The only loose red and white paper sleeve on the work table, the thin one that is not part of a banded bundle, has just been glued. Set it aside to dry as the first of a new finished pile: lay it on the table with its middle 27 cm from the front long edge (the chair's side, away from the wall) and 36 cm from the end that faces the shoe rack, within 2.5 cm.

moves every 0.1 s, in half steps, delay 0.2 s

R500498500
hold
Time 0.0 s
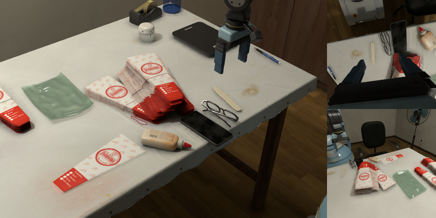C537 R555691560500600500425500434094e621547530

hold
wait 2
R501496498
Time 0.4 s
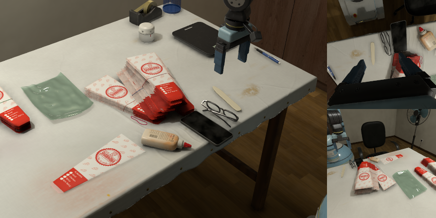C537 R555691560500600500425500434094e621548530

hold
hold
hold
hold
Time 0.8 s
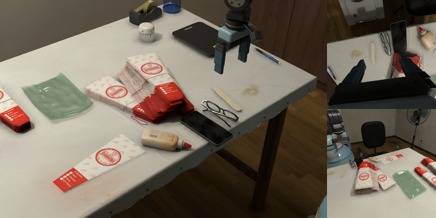C537 R555691560500600500425500434094e621547530

hold
hold
hold
hold
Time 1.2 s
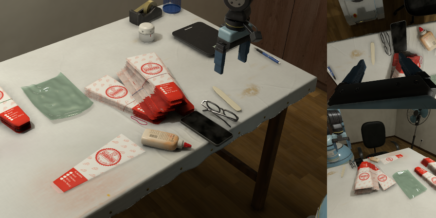C537 R555691560500600500425500434094e621547530

hold
hold
hold
hold
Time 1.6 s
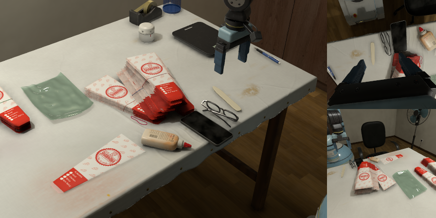C537 R555691560500600500425500434094e621547530

hold
hold
hold
hold
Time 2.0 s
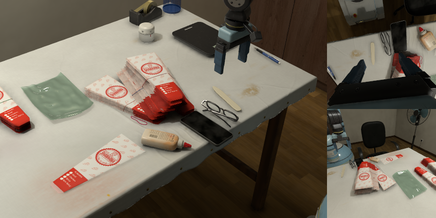C537 R555691560500600500425500434094e621547530

hold
hold
hold
hold
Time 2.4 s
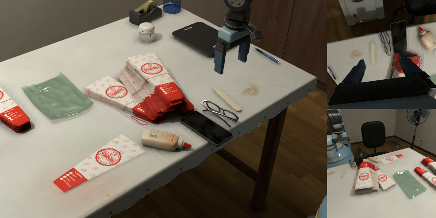C537 R555691560500600500425500434094e621547530

hold
hold
hold
hold
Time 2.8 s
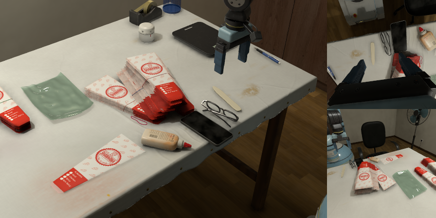C537 R555691560500600500425500434094e621547530

hold
hold
hold
hold
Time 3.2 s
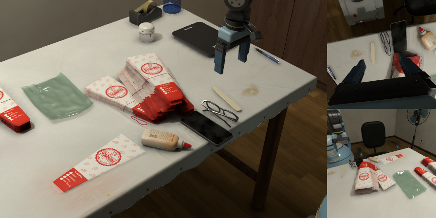C537 R555691560500600500425500434094e621547530

hold
hold
hold
hold
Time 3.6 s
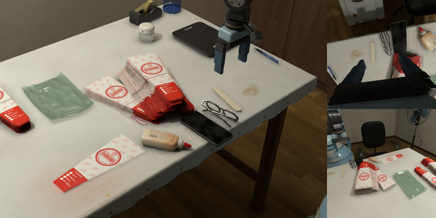C537 R555691560500600500425500434094e621547530

hold
hold
hold
hold
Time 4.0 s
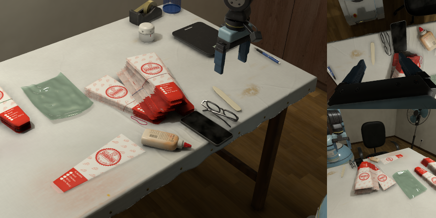C537 R555691560500600500425500434094e621547530

hold
hold
hold
hold
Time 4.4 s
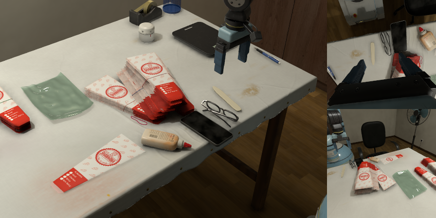C537 R555691560500600500425500434094e621547530

hold
hold
hold
hold
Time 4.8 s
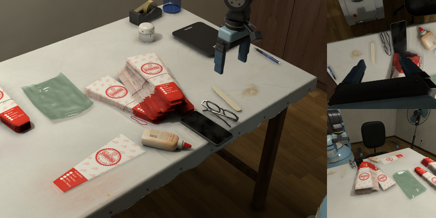C537 R555691560500600500425500434094e621547530

hold
hold
hold
hold
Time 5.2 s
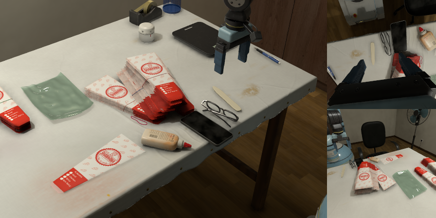C537 R555691560500600500425500434094e621547530

hold
hold
hold
hold
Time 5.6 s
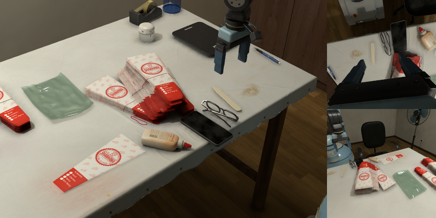C537 R555691560500600500425500434094e621547530

hold
hold
hold
hold
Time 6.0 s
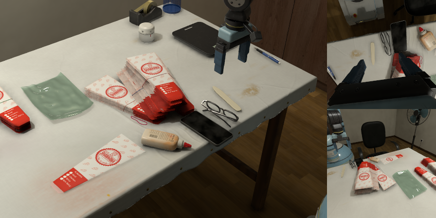C537 R555691560500600500425500434094e621547530

hold
hold
hold
hold
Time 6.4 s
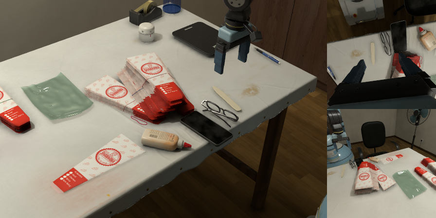C537 R555691560500600500425500434094e621547530

hold
hold
hold
hold
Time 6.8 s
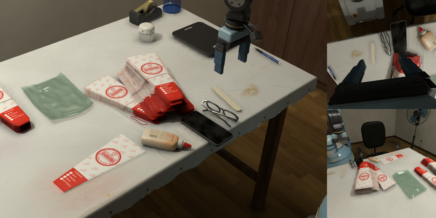C537 R555691560500600500425500434094e621547530

hold
hold
hold
hold
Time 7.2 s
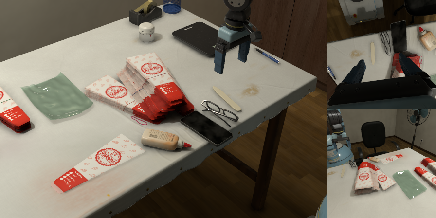C537 R555691560500600500425500434094e621547530

hold
hold
hold
hold
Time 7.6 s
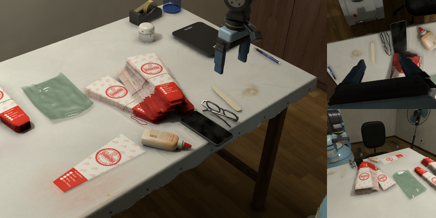C537 R555691560500600500425500434094e621547530

hold
hold
hold
hold
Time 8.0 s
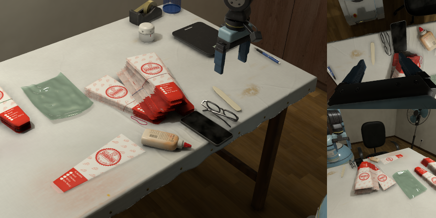C537 R555691560500600500425500434094e621547530

hold
hold
hold
hold
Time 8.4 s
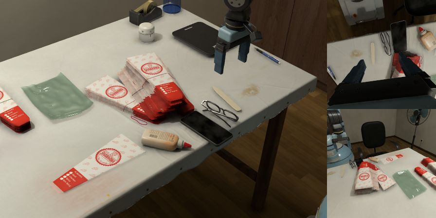C537 R555691560500600500425500434094e621547530

hold
hold
hold
hold
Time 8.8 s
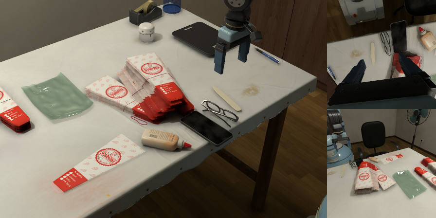C537 R555691560500600500425500434094e621547530

hold
hold
hold
hold
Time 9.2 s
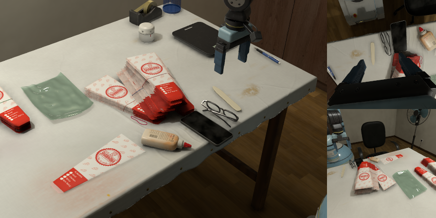C537 R555691560500600500425500434094e621547530

hold
hold
hold
hold
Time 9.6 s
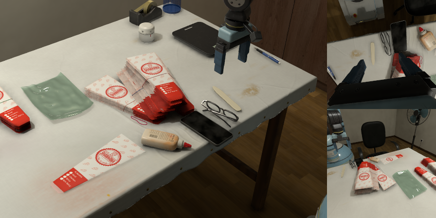C537 R555691560500600500425500434094e621547530

hold
hold
hold
hold
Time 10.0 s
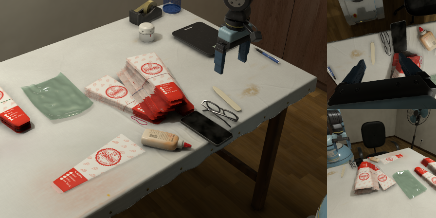C537 R555691560500600500425500434094e621547530

hold
hold
hold
hold
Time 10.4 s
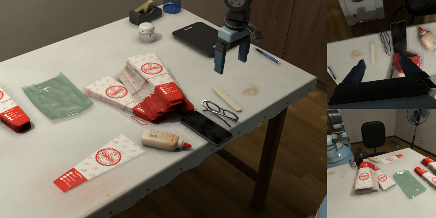C537 R555691560500600500425500434094e621547530

hold
hold
hold
hold
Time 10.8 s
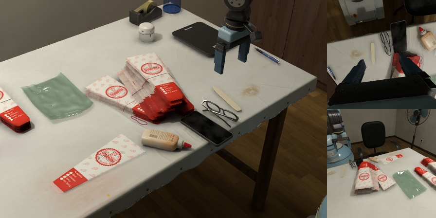C537 R555691560500600500425500434094e621547530

hold
hold
hold
hold
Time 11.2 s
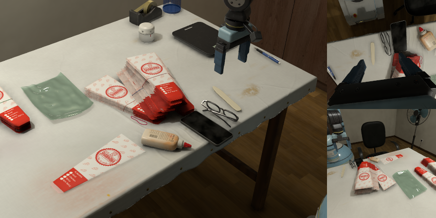C537 R555691560500600500425500434094e621547530

hold
hold
hold
hold
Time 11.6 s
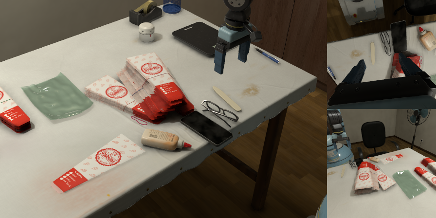C537 R555691560500600500425500434094e621547530

hold
hold
hold
R480498486500510500500
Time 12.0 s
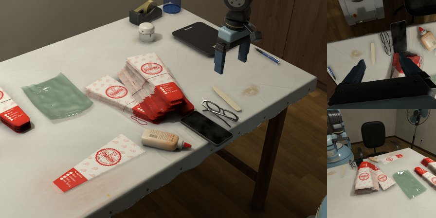C537 R555691560500600500425500434094e621547530

R457500470500522500500
R433502456500530500500
R419502448500534500500
R410506440500534500500
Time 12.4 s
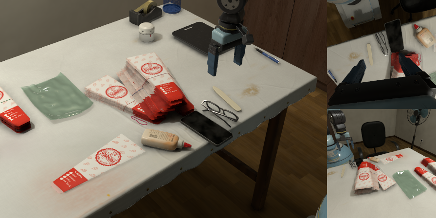C537 R549691556500600500419500442094e618548530

R410508440500534500500
R412508441499536502500
R412508441501536503500
R413508440502536501500
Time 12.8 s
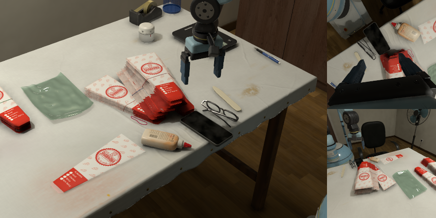C537 R529693544501600500406501465094e605553526

R413510440500536500500
R412510441499534502500
R412512441499534502500
R412514441500536500500
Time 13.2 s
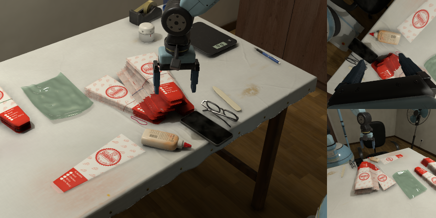C537 R510696531501600500400501491094e591559519

R412516441500536500500
R413518442501534503500
R415522443501534503500
R415526443499536502500
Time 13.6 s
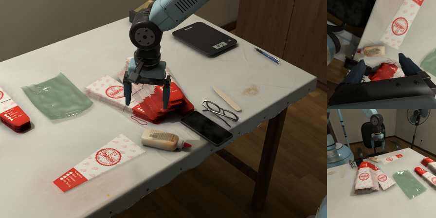C537 R491700518501600500402501518094e578569511

R417530444500536500500
R417536447502536501500
R420544446501534503500
R425554454499534502500
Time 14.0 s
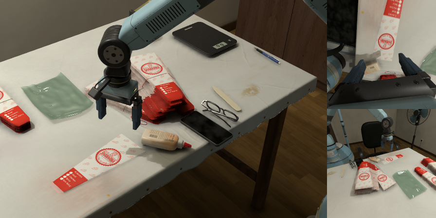C537 R473707506501600500410501543094e565582501

R434562459499534502500
R453562470500532500500
R472550481501526503500
R488528493501514503500
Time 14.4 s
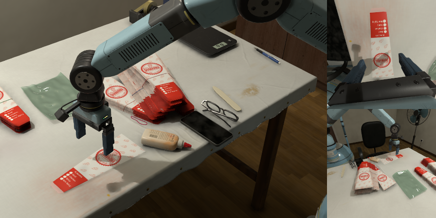C537 R457719497501600500424501565094e552599493

R497506498
hold
R502496501500500500500
R502496501
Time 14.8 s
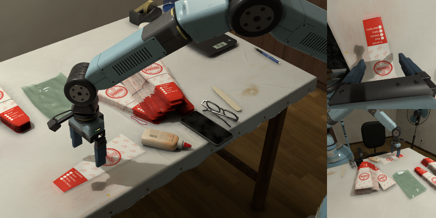C537 R455725495500600500430500572094e549607490

hold
hold
hold
hold
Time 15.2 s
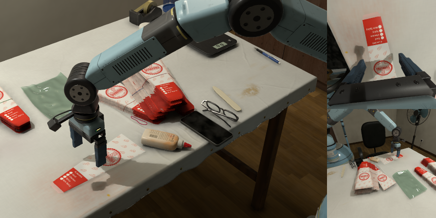C537 R455725495500600500430500572094e549607490

hold
hold
hold
hold
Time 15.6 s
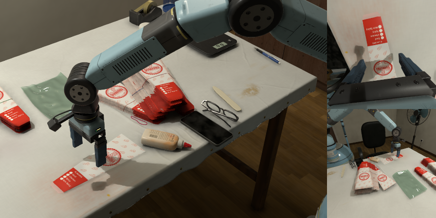C537 R455725495500600500430500572094e549607491

hold
hold
hold
hold
